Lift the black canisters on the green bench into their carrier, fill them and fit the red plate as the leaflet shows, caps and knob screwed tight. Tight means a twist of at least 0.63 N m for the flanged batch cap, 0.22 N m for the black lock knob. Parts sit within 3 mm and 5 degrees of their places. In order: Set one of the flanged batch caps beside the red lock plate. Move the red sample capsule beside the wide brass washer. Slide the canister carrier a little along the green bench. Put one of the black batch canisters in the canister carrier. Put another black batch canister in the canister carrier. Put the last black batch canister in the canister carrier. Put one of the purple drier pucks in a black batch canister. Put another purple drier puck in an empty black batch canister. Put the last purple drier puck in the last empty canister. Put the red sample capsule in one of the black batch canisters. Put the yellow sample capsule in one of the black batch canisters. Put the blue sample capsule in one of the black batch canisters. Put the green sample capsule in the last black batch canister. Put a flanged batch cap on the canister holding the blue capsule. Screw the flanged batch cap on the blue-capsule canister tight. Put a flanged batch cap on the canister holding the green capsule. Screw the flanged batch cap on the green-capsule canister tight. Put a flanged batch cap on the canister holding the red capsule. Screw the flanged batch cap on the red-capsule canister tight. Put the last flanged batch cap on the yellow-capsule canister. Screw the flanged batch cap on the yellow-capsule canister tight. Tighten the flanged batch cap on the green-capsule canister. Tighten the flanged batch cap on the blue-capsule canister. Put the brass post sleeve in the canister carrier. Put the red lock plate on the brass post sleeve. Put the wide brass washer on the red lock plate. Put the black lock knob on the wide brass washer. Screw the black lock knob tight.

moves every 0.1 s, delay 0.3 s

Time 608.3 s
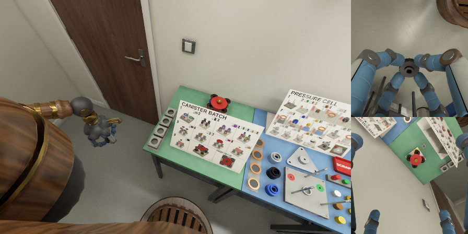C555 R606527385500600500405500531195t500390679i609500679m500609679r391500679e626504295 L407689348501600500584499446032t500525677i526501678m500473678r474499678e337571287

hold
R499507495504497503500t500501500i499500500m500499500r501500500 L507483501499500495500
R498517495508494505500t500507500i494500500m500494500r506500500 L515468506497500490500
R499522494511492507500t500512500i488500500m500488500r512500500 L520459507495500487500
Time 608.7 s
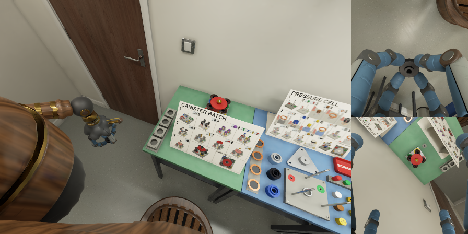C555 R605528384500600500405500531195t500390679i609500679m500609679r391500679e625504293 L406689346500600500584499446032t500525677i526501678m500473678r474499678e336571285

R498523492513491509500t500511500i489500500m500489500r511500500e538525475 L522455507495500485500
R497524491513490510500t500508500i489500500m500489500r511500500e537529475 L521453508495500484500
R496523491513490509500t500505500i489500500m500489500r511500500 L520453507495500484500t501492496m500516491r514500493
R495523492513490509500t500505500i489500500m500489500r511500500 L520454507495500484500
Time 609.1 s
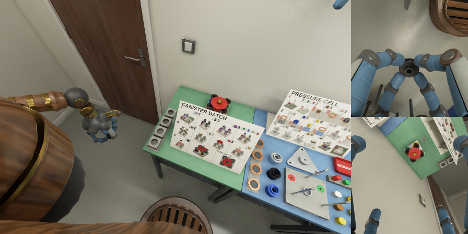C555 R604535384492599512403490521180t500400679i600500679m500600679r400500679e641512283 L413675349516599495583484447032t500525677i526501678m500473678r474499678e335564283

R494524492513490510500t500506500i489500500m500489500r511500500 L521454508495500484500e500503503
R495524492513490510500t500507500i489500500m500489500r511500500 L523455509494501484500e501504508
R497524493513490509500t500508500i489500500m500489500r511500500 L525455508495501485500
R497525493513490509500t500508500i489500500m500489500r511500500e520550481 L528457508495500485500
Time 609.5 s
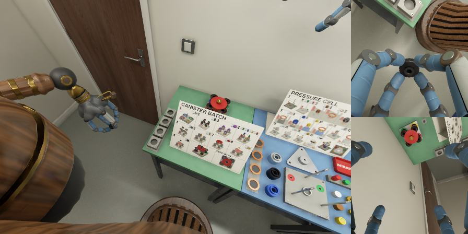C555 R601546381477593529403475502159t500408679i587500679m500587679r413500679e655529273 L423655353538592488577462449032t500525677i526501678m500474677r474500678e335563281

R496525492513490509500t500509500i489500500m500489500r511500500 L531460508495500485500
R496525491513490509500t500509500i488500500m500488500r512500500 L536465508496500485500
R496524493513490509500t500509500i488500500m500488500r512500500 L540470509496501485500
R496524493512490509500t500509500i488500500m500488500r512500500e504557487 L544476510498502485500e509524528
